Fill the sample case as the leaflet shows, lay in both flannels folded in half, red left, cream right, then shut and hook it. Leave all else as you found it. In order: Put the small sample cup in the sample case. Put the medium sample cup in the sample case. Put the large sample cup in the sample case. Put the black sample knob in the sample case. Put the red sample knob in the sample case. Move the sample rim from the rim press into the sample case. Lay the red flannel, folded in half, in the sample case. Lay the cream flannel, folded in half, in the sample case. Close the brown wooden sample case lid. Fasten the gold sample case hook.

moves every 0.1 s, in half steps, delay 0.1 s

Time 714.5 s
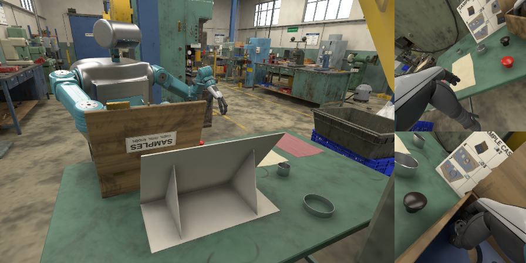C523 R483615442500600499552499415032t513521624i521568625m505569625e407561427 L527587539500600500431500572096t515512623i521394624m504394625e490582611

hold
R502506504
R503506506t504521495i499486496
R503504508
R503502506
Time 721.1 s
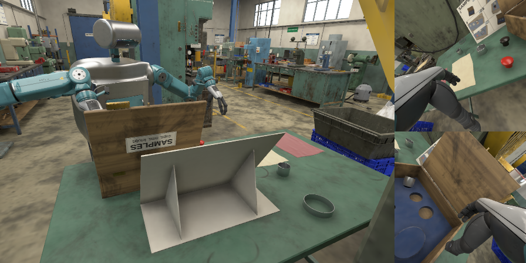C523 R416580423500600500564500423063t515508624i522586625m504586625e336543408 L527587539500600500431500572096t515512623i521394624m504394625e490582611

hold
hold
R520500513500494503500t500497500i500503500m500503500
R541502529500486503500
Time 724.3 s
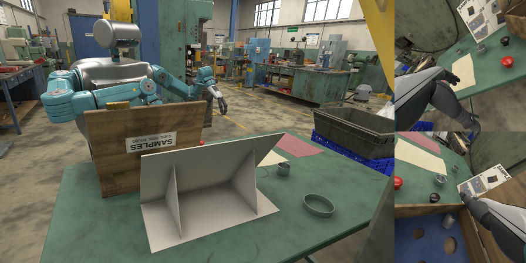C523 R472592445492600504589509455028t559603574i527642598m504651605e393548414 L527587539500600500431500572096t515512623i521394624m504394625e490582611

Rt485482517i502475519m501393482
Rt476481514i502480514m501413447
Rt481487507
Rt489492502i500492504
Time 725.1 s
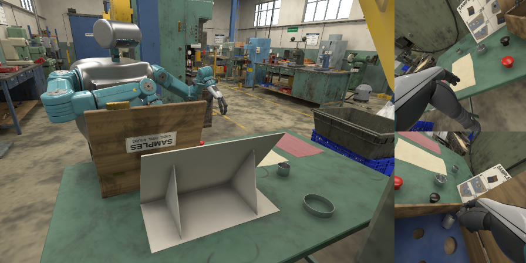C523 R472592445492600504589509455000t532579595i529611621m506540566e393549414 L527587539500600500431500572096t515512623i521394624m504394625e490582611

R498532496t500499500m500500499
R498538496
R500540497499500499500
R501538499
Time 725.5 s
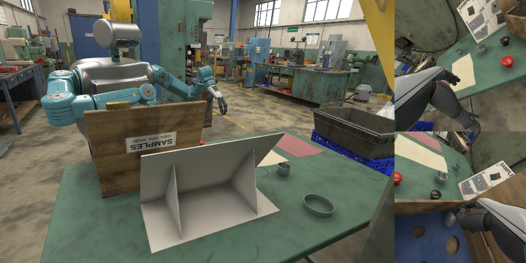C523 R472598444492600504589509455000t533578595i529610621m506540564e392552414 L527587539500600500431500572096t515512623i521394624m504394625e490582611

R500532500e496512499
R501524501e499506499
R500516500
hold
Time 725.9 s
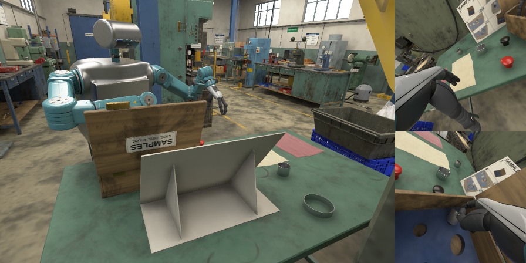C523 R472605444492600503589509455000t533578595i529610621m506540564e392555414 L527588539500600500431500572096t515512623i521394624m504394625e490582611

R500502500
hold
hold
R503502500
R506504500
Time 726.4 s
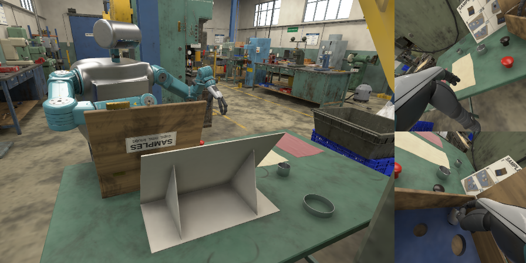C523 R472606444492600503589508455000t533578595i529610621m506540564e392555415 L527587539500600500431500572096t515512623i521394624m504394625e490582611

R507508498503500500500
R506510497
R503512497
R500512500
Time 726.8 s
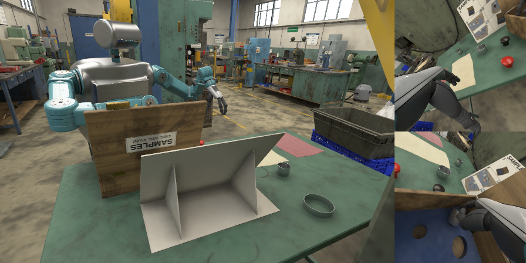C523 R474608444492600504589509455000t533578595i529610621m506540564e392556415 L527587539500600500431500572096t515512623i521394624m504394625e490582611

R501512501
R499510501
R496504502
R493500502
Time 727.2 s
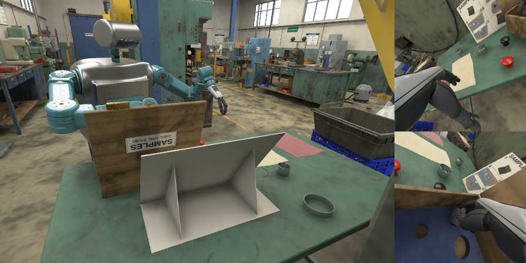C523 R473610444492600504589509455000t533578595i529610621m506540564e392558415 L527587539500600500431500572096t515512623i521394624m504394625e490582611

R493498502
R490500502
R490500502
R492500503
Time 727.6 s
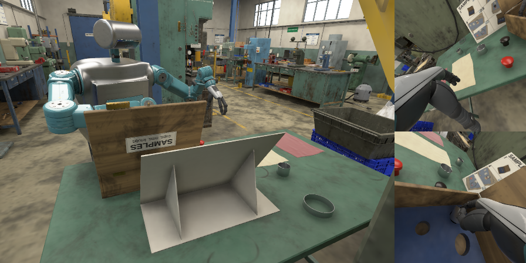C523 R472610444492600504589509455000t533578595i529610621m506540564e391558415 L527587539500600500431500572096t515512623i521394624m504394625e490582611

R493500502
R492500500
R492500500
R490498502
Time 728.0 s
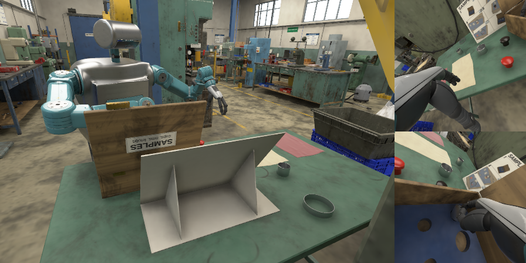C523 R470610445492600504589509455000t533578595i529610621m506540564e390558414 L527587539500600500431500572096t515512623i521394624m504394625e490582611

R492498503
R493500502
R493500502
R492500500
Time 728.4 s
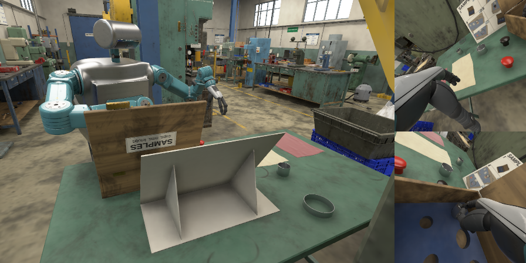C523 R468610445492600504589509455000t533578595i529610621m506540564e389558414 L527587539500600500431500572096t515512623i521394624m504394625e490582611

R490500502
R490502502
R492502503
R492500503
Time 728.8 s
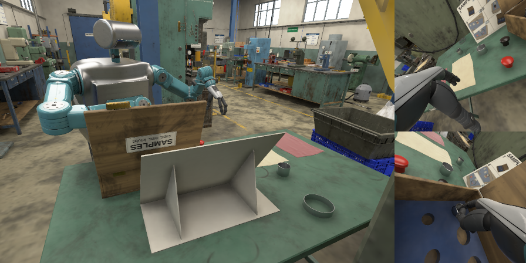C523 R466610445492600504589509455000t533578595i529610621m506540564e387558413 L527587539500600500431500572096t515512623i521394624m504394625e490582611

R493500502
R494500500
hold
R497500500
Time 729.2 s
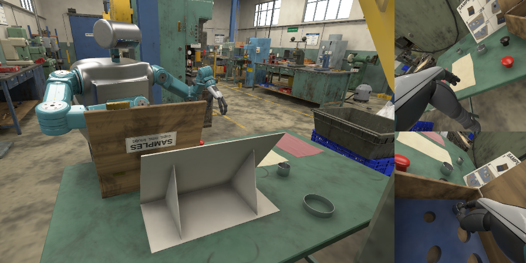C523 R465610446492600504589509455000t533578595i529610621m506540564e386558413 L527587539500600500431500572096t515512623i521394624m504394625e490582611

hold
hold
R504478498
R508456497497500500500
R502436491496506496500e504462496
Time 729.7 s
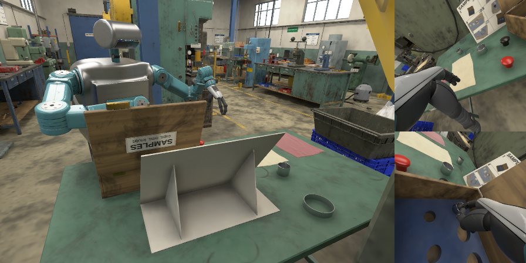C523 R465608446492600504589509455000t533578595i529610621m506540564e386558412 L527587539500600500431500572096t515512623i521394624m504394625e490582611

R494428486494512492500e494458492
R485434481494516492500
R481448480495514493500
R481462482497510494500
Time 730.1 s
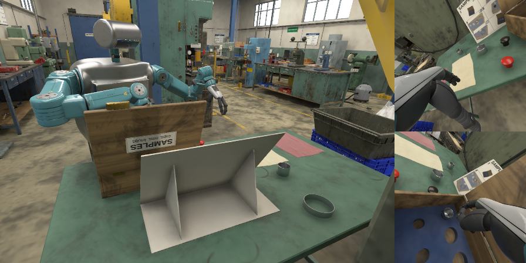C523 R464594443497600501586503449000t533578595i529610621m506540564e386550411 L527587539500600500431500572096t515512623i521394624m504394625e490582611

R482470487498508496500
R490484493
hold
hold
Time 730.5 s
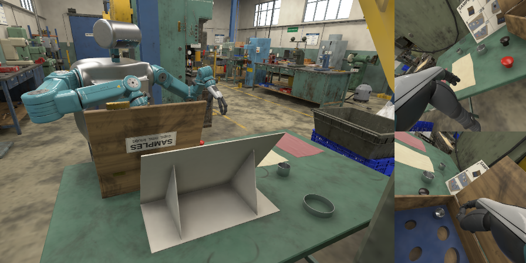C523 R461588440500600500583500444000t533578595i529610621m506540564e382547410 L527587539500600500431500572096t515512623i521394624m504394625e490582611

R477498484500504500500
R452494467500506500500
R430494452500508500500
R418494447500510500500e404492480
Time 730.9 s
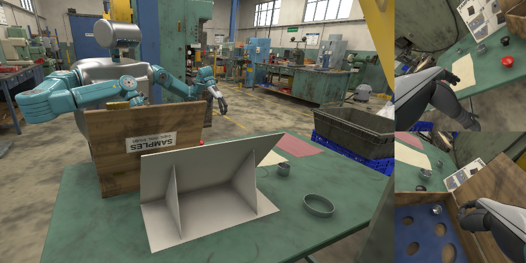C523 R456587437500600499581499442000t533578595i529610621m506540564e377547408 L527588539500600500431500572096t515512623i521394624m504394625e490582611

R415496447500510500500e400490488
R417494446500510503500e398492493
R417496446500510503500e398494502
R417498446500510500500
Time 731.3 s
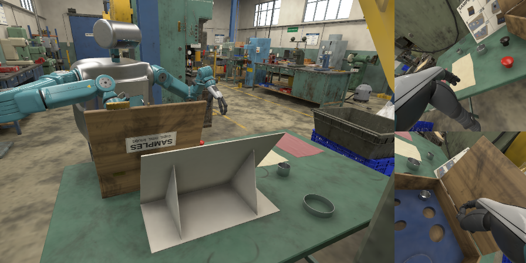C523 R436586424500600499576500435000t533578595i529610621m506540564e350546406 L527587539500600500431500572096t515512623i521394624m504394625e490582611

R415500447500510500500
R415500447501508501500
R415500447501508501500
R414500449500508500500
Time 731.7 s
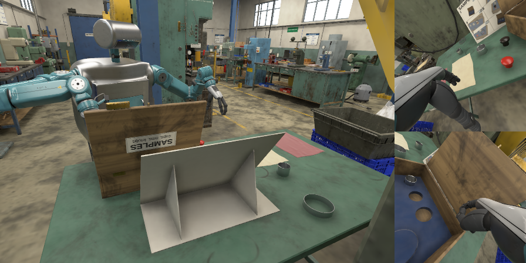C523 R418586413500600500572500430000t533578595i529610621m506540564e327545412 L527587539500600500431500572096t515512623i521394624m504394625e490582611

R414500449499506501500
R417500446499504501500
R430498447500504500500
R442498450
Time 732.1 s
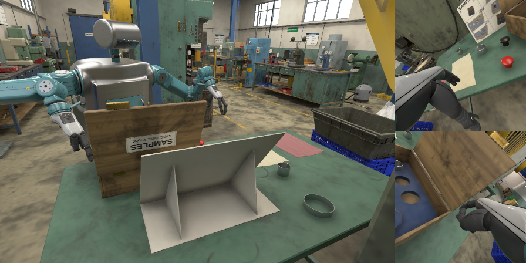C523 R402586404500600499569500428000t533578595i529610621m506540564e312543420 L527587539500600500431500572096t515512623i521394624m504394625e490582611

R454498458
R466500466
R482500481
R493500493
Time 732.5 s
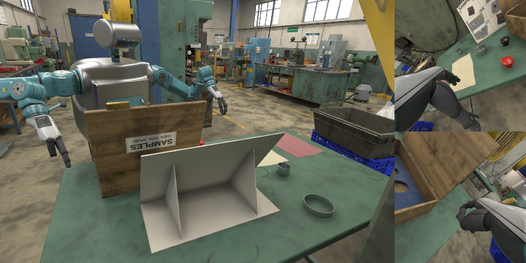C523 R391586395500600500569500427000t533578595i529610621m506540564e303542428 L527587539500600500431500572096t515512623i521394624m504394625e490582611

hold
hold
B500501499
B499506492
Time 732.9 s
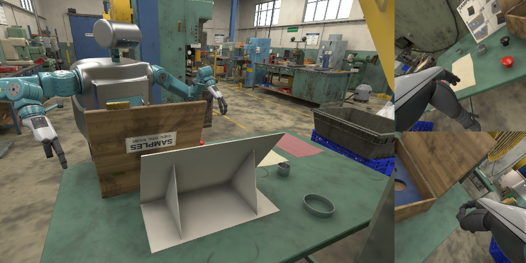C523 R390586394500600500568500427000t533578595i529610621m506540564e303542428 L527587539500600500431500572096t515512623i521394624m504394625e490582611

B498515480
B498527466
R503498503 B498537453
B497545442
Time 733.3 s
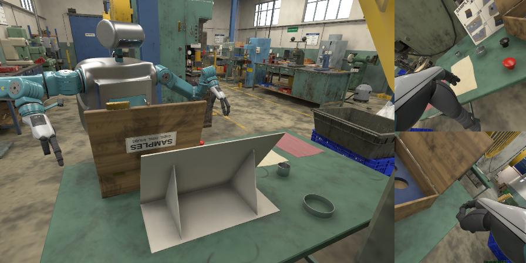C523 R384586402500600500561500421000t533578595i529610621m506540564e300542445 L534587534500600500438500578096t515512623i521394624m504394625e504582608

B497551435
B497555430
B497557428
B497555429
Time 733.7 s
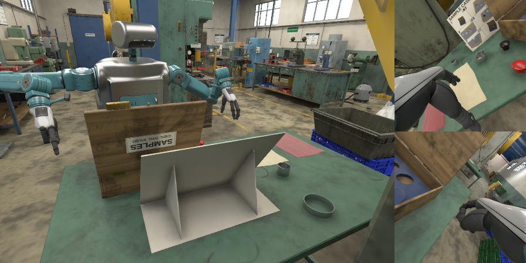C523 R373586423500600499543499410000t533578595i529610621m506540564e300542482 L547587520500600500456500590096t515512623i521394624m504394625e534582599

B498552433
B498546441
B498538450
B498529462
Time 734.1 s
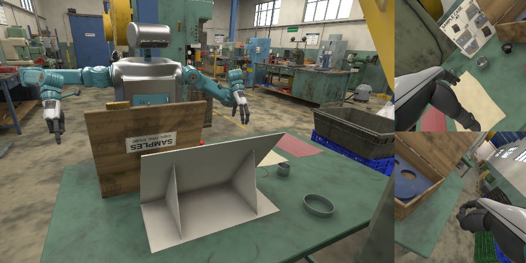C523 R368586440500600499527499404000t533578595i529610621m506540564e304542508 L556588507500600500472500596096t515512623i521394624m504394625e553582588

B498519475
B499508490
hold
hold
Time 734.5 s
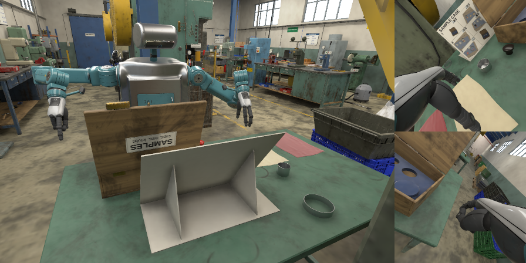C523 R366586447500600499521500402000t533578595i529610621m506540564e309542522 L558587502500600500478500597096t515512623i521394624m504394625e563582582

hold
hold
hold
hold
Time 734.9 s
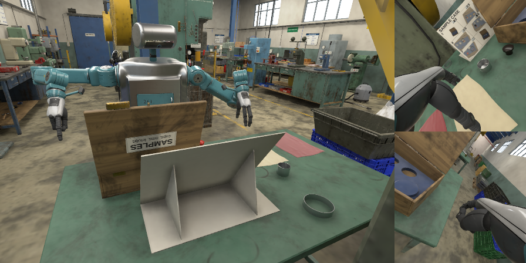C523 R366586447500600500521500402000t533578595i529610621m506540564e308542521 L558587502500600500477500597096t515512623i521394624m504394625e563582582

L516500477500502500500
L532500453500506500500t500498501i500502501m500502500
L545504433500508500500t500494501i500504501
L549506423500510500500t500498501i500502501
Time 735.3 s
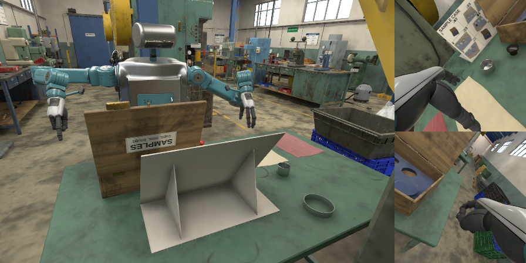C523 R366586447500600500521500402000t533578595i529610621m506540564e308542522 L563588493500600500481500598096t515510624i521396625m504395625e567576577

L550506418499512499500t500499500i500502500m500503500
L553504418499510499500t500499500i500502500e519466441
L553506421497510500500t500496501i500503501m500501500e505494429
L551510420497510500500t500490502i500505501m500502500
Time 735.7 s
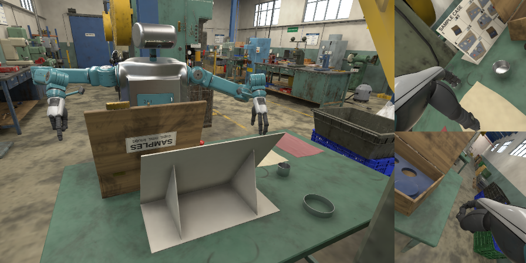C523 R366586447500600500521500402000t533578595i529610621m506540564e308542522 L573589478500600501488499599094t515508624i521399625m504398625e571569569

L551516420497510500500t500498500i500501500m500501500
L549518417499512499500t500492501i500505501m500503500
L546524417499512499500t500502499i500499499
L543528420499510499500t500499499i500503499m500505500
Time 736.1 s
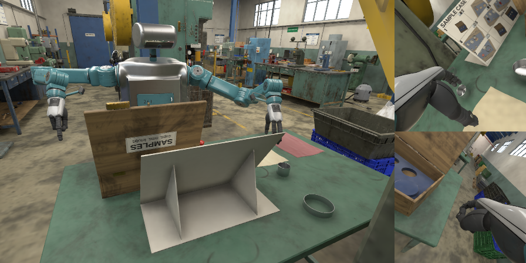C523 R366586447500600500521500402000t533578595i529610621m506540564e308542522 L583592461499600500496500600085t515501625i521403626m504399625e568571551

L539530430497508497500t500499500i500499500m500502500
L533530440497506497500t500487501i500507501m500505500
L526528451500506497500t500499500i500502500m500502500
L519522461t500496500i500503500m500502500
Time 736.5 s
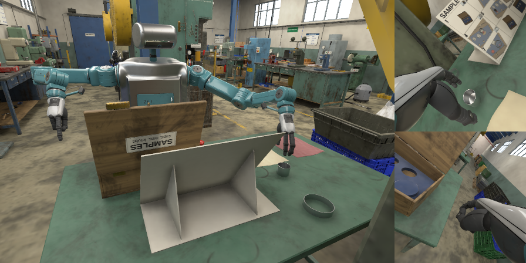C523 R366586447500600500521500402000t533578595i529610621m506540564e308542522 L592599446499600500502500600073t516494625i521408626m504404625e562567530

L510514477499502499500t500489500i500507500m500505500
Lt500504499i500499499m500501500
hold
hold
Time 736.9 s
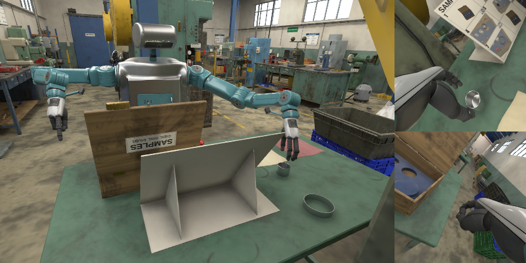C523 R366586447500600500521500402000t533578595i529610621m506540564e308542522 L593601443500600499503501600073t515496625i521408625m504406625e560565526

L498514493i500498500
L498528487t500501500m500501500
L498540485
L499544489501500499500i500501500
